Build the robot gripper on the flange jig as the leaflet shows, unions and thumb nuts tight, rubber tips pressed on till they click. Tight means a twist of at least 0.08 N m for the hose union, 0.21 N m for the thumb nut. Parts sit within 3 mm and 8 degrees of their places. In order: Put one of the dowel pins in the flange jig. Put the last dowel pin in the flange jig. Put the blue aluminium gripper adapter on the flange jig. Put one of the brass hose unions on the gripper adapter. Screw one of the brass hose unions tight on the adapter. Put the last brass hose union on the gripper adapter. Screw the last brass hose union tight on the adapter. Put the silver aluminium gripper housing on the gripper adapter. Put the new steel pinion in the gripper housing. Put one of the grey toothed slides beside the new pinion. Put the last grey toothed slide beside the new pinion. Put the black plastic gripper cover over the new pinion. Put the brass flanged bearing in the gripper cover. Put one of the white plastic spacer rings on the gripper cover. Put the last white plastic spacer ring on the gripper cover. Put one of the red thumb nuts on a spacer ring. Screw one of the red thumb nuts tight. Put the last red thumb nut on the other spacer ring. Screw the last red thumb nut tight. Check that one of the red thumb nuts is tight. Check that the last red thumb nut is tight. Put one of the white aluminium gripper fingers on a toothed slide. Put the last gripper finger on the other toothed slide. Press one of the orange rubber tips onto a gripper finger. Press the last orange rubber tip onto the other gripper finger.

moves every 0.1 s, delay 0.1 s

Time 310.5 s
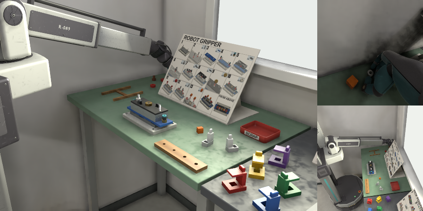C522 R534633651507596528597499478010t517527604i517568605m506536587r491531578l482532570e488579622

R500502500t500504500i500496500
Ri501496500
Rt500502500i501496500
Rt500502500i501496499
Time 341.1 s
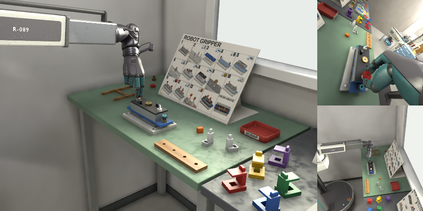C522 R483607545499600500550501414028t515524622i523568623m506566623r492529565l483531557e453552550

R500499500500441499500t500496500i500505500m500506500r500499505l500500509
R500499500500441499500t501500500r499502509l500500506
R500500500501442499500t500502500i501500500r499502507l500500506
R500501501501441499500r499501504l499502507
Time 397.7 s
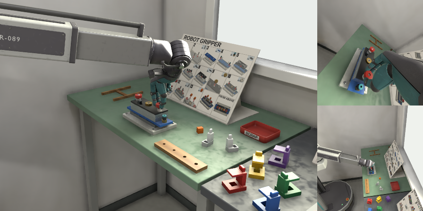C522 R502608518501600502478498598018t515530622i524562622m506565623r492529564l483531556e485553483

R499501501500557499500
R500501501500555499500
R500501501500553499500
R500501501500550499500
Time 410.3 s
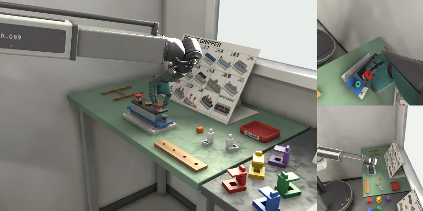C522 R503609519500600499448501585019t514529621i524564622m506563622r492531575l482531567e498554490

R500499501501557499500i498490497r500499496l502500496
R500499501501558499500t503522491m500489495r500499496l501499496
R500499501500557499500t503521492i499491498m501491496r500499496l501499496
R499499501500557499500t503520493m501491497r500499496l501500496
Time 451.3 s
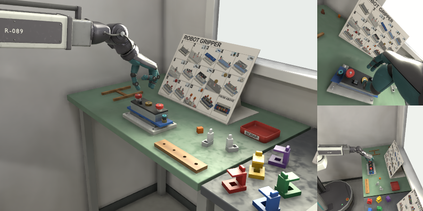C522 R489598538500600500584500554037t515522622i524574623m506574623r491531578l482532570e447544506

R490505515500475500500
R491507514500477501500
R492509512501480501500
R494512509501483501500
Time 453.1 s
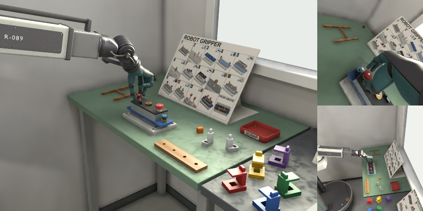C522 R483609545500600500551500586032t515524622i524571623m506571623r491531578l482532570e452553506

Rr500499500
Rt500501500i500499500m500498500
Rt500505500i500495500m500495500
R500501501500501500500t500508500i500492500m500492500
Rt500510500i500490499m500490500r500500499
Rt500499500i500494500m500495500
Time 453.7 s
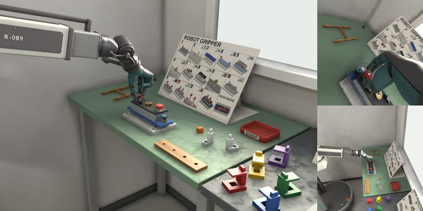C522 R483609545500600500552500585022t515528622i524565623m506565623r491531579l482532570e452553506

R501501500t501506498i500497499m500496498
R501501500500502500500t503520492i498491498m499490495r500499497l501500498
R500501499500508500500t504532486i497485496m499485493r500499496l502499496
R500500500500517500500t505534484i497483495m499483492r500499496
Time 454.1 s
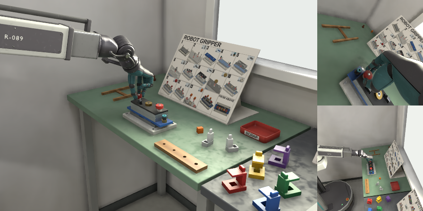C522 R483609545500600500554500584019t514529622i524563623m506563623r491531577l482532569e451554506

R501501500500530500500i497482494m499482491r500499496l502499496
R501501500500541501500r500499496l501499496
R501501500499546500500t510533484i498483495r500499496l501499496
R501500499499547500500t513532485m500480491r500499496l501499496
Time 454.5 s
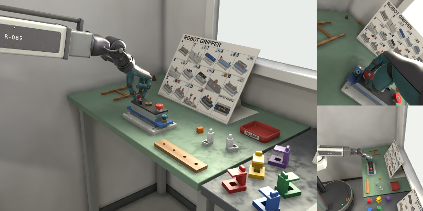C522 R483609545499600501587501550017t508531621i523562623m505564623r492529573l483530563e442553514

R501500499499547499500r500499496l501500497
R501500499499544499500t516532485r500499496
R501500499499528500500t515530486m499481491r500499496l500501498
R501500499499511500500t515527488i495486496m498483492r500500496
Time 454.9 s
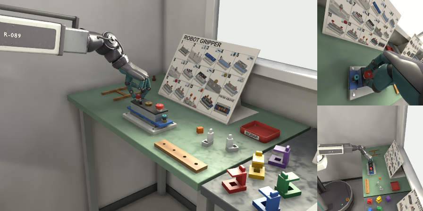C522 R483609545500600501599500487015t508532621i527560622m507564623r492528568l484530559e439554527

Rt516525489i495488496m498485493l500501499
Rt517524491i495489497r500500497l500501499
R501500498t512518494i497491498m500489496r500500498
Rt503506498i500495499m500497499r499500500l500500501
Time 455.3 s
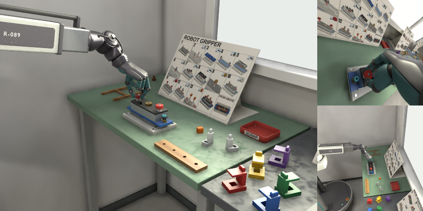C522 R483609545500600500599500485017t511531621i525563623m506562623r492528565l483531557e439554527

Rt497501500i501498500m500502501r500500501
Rt497500500i500499500m500503501
Rt498500499m500503500
Ri500501500
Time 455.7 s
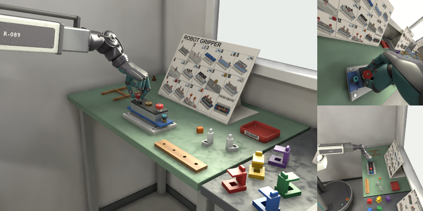C522 R483609545500600500599500484020t508529621i526563623m506565623r492528567l483531558e439554528

Rt500498499i500502500m500503500
Rt503495500i500507500m500506500r500500503l500500502
Rt505493501i499513500m500509500r500501506l500500508
Rt505496501i498509500m500506500l500500505
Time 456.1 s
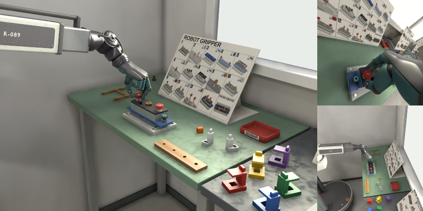C522 R483609545500600500599500484035t512523621i526573624m506573623r492529571l483531562e439554528

Rt504498501i498502500m500502500r500501503l500500504
Rt502500500i499497499m500499499r499501503l500500505
hold
Rt501501500m501499500r500501503l500500504
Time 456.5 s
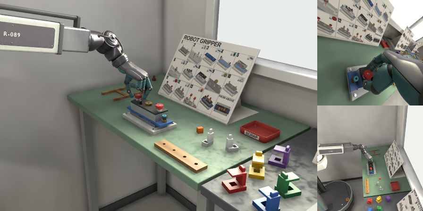C522 R483609545500600500599500484035t514523622i524572623m506573622r491530575l483531567e439554528

Rt501500500r500501502l500501503
Rr500501502
hold
Rl500501502
hold
R501500501500497500500i500501500
R501500501500482500500t500501500i500502500m500499500r500500499
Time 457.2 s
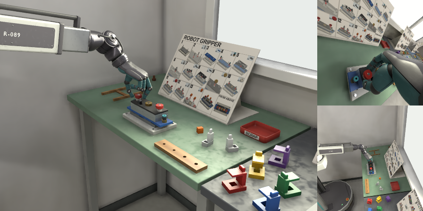C522 R483609545500600500599500485034t515523622i524572623m507572623r491531579l482532570e439554527

R500500501500465501500r500500498l500500499
R500500501500456501500i500499500r500500499l500501501
R500499501501455500500i500501500r500500499l500501500
R499499502501454500500r500500498
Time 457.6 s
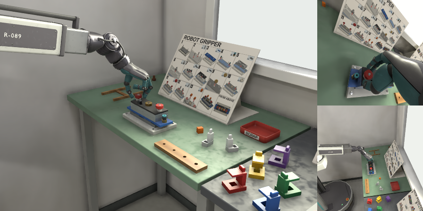C522 R483609545499600499594501535033t515524622i524573623m507571623r491531578l482532570e442553515

R498499503501458500500i500499500r499500500l500500501
R499499502502473499500r500500501
hold
hold
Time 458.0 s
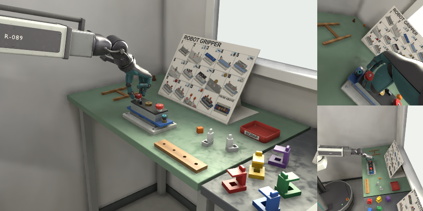C522 R482609546501600500566500575033t515524622i524572623m507571623r491531579l482532570e447553508

Rr500500499
Rt500501500i500501500m500498500
Rt500504500i500498500m500495500
R501501500t500508500i500494500m500492500
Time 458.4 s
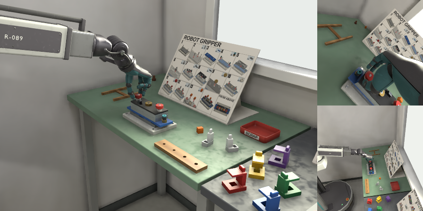C522 R482609546500600501566499575028t515526622i524571623m507568623r491532578l482532571e447553508

Rt500510500i500491500m500490500
R501501500499501501500t500505501i500491500m499500500
Rt500501500i500493500m499498499
R500501500500501500500t501513495i499499499m499490496r500499498l501500499
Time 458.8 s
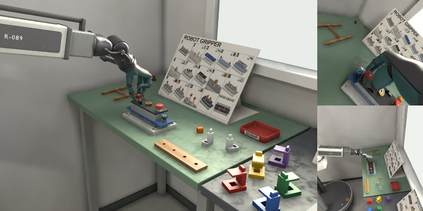C522 R482609546500600500567500574021t515528623i524561623m506567624r491532578l482532571e447553508

R501501501500506500500t502525489i498494497m499483493r500499496l501499496
R501500501500512500500t504533484i498489496m499478491l502499496
R502500501500518500500t502530485i498490496m499478490r500499496l502499496
R502500500500523500500t501529486m499476490r500499496l502500496
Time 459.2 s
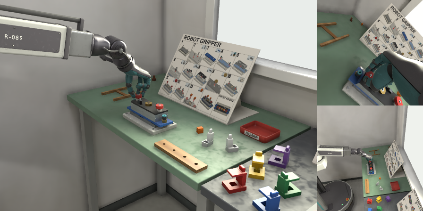C522 R482609547499600500578500563013t518534621i523557621m507567624r492530575l483531566e444553511

R503500500500525500500m498476489r500499496l501499496
R503500500500525500500t501528486i499494498m496475489r500499496l501499496
R504500499499526500500i499495498r500499496l501499496
R504500498499526500500i500496499m500474488r500499496
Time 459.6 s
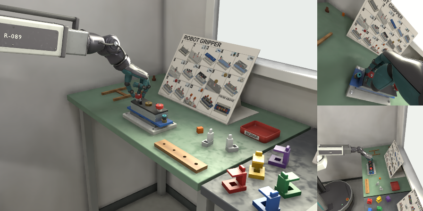C522 R482609547499600501595500531013t514533621i523555620m510567624r492529570l484530560e440553518

R504500499499526499500i499497499r500499496
R505500498499526500500t506530485i499499500r500499496l500501499
R504500496499526500500t502526487i499498500m502471486r500500496
R503500494499525500500t498524488l500501499
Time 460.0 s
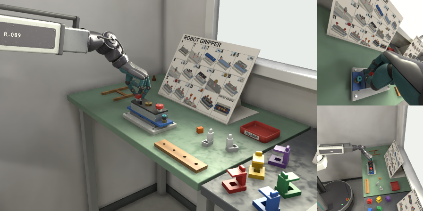C522 R483609548500600501600500495006t519538620i522552619m503566624r492528567l484530558e439554527

R502500494499517500500
Rt499522488i499493498m499477490r500500497
R498499495t497517491i499493498m498479491
Rt496516492m496480492
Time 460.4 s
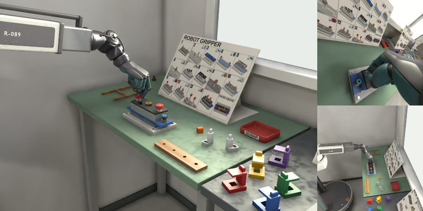C522 R484609547501600501598500481000t523546618i522555621m508563624r492528565l483531556e439554530

Rt497514494i499494498m496482493
Rt495506497i500499499m499487494r500501502l500500502
Rt493489502i501507501m501500497r499502508l500500505
Rt491477504i501513501m499509498r499501507l500500511
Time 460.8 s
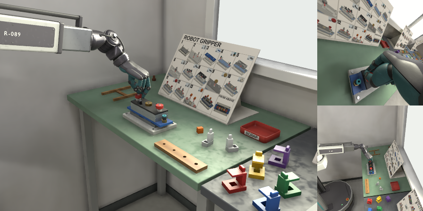C522 R484609547501600501598500481005t524543618i523560622m507566624r492529570l483531560e439554530

Rt490475504m499509498l499501511
Rt489477503i501510501m499508499r500501503
Rt495490501m500503500r500501503l500502505
Rt500499500m500500501r500501503
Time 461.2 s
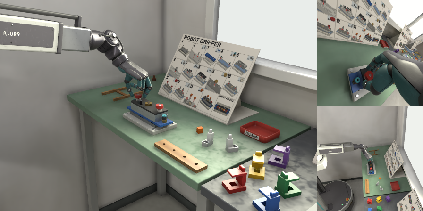C522 R483609546500600500598500480039t513519622i524572623m506574622r492531575l482532569e439554530

Rt502504500r500501502
Rm500499500
hold
Rl500500501
hold
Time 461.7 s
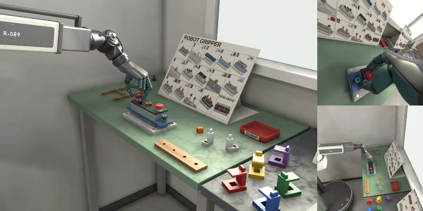C522 R483609546500600500598500480035t515522622i524573623m506573623r492532578l482532571e439554530

hold
R501501498500477501500t500501500i500499500m500499500
R501501496500455501500
R500500495501449500500
R501499498501453500500
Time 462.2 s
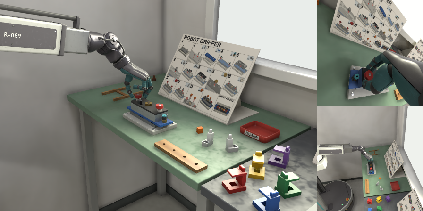C522 R483610545499600499595501530034t515523622i524572623m506572623r492532578l482532571e441553517

R501499500501454499500
R501499500501453499500
R500499500501459500500
R501499501502476500500
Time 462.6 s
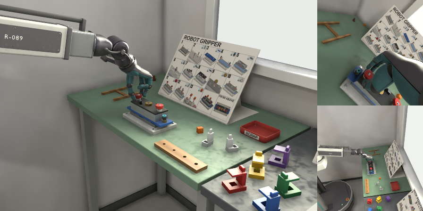C522 R483609545500600499558501582033t515523622i524572623m506572623r492532578l482532571e450553507

hold
hold
R500501500500500501500i500497500
Rt500504500i500494500m500496500
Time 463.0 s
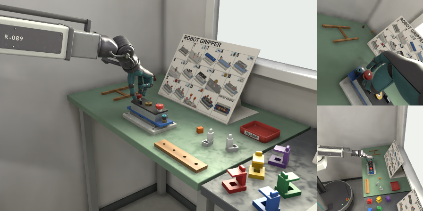C522 R483609545500600500552500585032t515523622i524570623m506572623r492532578l482532571e452554506

Rt500507500i500491499m500493500
R500500500500501500500t500510500i500493499m500490500
Rt500511500i500494499m500490500
R500500500500501500500t501508497i499495499m500497498r500499499l501500499
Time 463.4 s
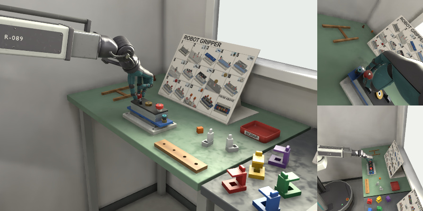C522 R483609545500600500553500585020t515529623i524564623m506565624r492532578l482532571e452554506

R501501501500506500500t502517493i498490498m500492495r500499496l502499496
R501501501500513500500t503526487i497486496m499486492
R501500500500523500500t504526488r500499496l502499496
R501500500499533500500t505529487i497484496m499485494r500499496l502499496
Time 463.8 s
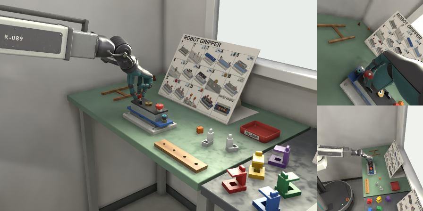C522 R483609545500600501568500573018t513531621i524563623m505565622r492531574l483531566e448554508

R502500500499537500500t507529487i497483495m500485494r500499496l501499496
R502500500500539500500t510531485i496482494m500483493r500499496l501499496
R503500499500539500500t513531485r500499496l501500497
R502499499499540500500t516531485r500499496l501500497
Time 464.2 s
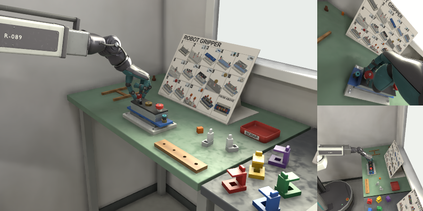C522 R483610545499600501598501520015t506532621i524562623m505562622r492529569l484530560e440554517

R501499500499540500500t517531484i497482494r500499496
R501499501499539500500t518531485i496480494m501488495r500499496
R501499501499539500500t520531484i496479493m501490495r500500496l500501499
R500499504499536500500t513528486i497483494m500490495
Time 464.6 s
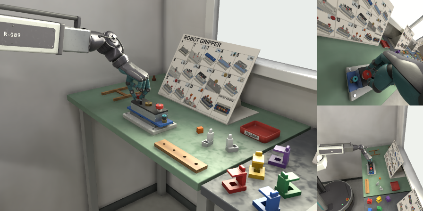C522 R484609544500600501596500470009t505535620i524561623m506557620r492528566l484530558e440554530

R500499505499524500500t513526488i497484495m500492496l500501499
Rt515524490i495482494m500491497r499500497
Rt516521492i495483494
Rt516518494i495484495
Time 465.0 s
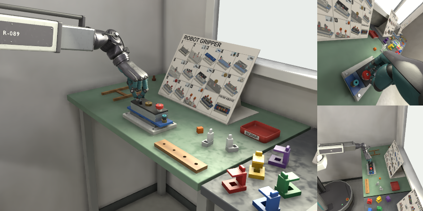C522 R484609544501600500587499451001t501543617i525560622m506556621r492529564l483531556e441554536

Rt514515494i496485495m499492497l500500501
Rt512508497i498491497m500498498r500501502l500500502
R500499505t508493502i499503500m500508501r500499505l500500505
Rt512482505i500510501m501514502r500501509l500500511
R500499505t513480504i499511500m500515502l500502511
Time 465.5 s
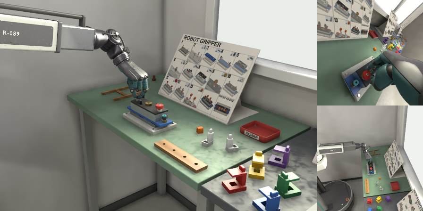C522 R484609544501600500587499451013t500536618i524565623m506564622r492528570l482530562e441554537

R500499504t516482504i499509500m500510501r500501505l500502508
R501499500t511491501i499503500m500504500r500501503l500502505
Rt503499500r499501502l500501502
R500500500t499502500m500499500r499501502l500500502
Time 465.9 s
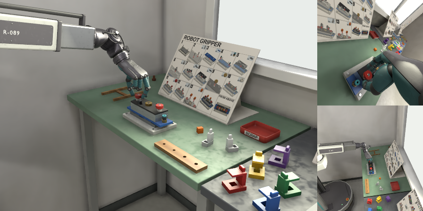C522 R484608545500600500587500451039t518519622i523573623m506573623r492530577l482532570e441553537

Rt497503500
Rl501500501
R502500501501500501500
R506500504502502503500
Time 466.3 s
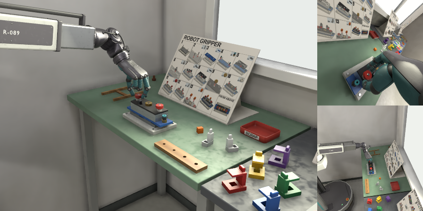C522 R483608545500600500587500451035t515522622i523572623m506572623r491531578l481532571e442553537

R509500508503505504500
R508500513503507505500
R505500515503507506500
R501500514503507506500
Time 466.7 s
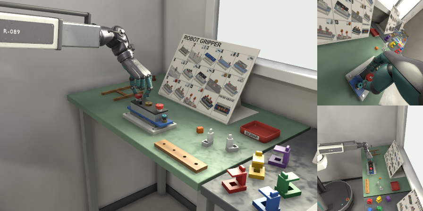C522 R486608550493600505582509444035t515522622i523572623m506572623r491531578l482532571e448551542

R498499511503507505500
R498499507502504503500
R499500503
hold
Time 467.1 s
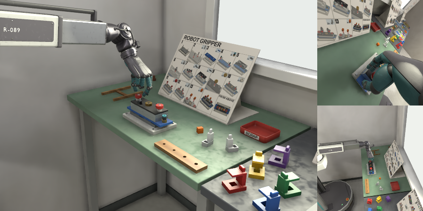C522 R485608553489599509578514439035t515522622i523572623m506572623r491531578l482532571e451550545

hold
hold
R500500498
R499500496501500500500
R498500495
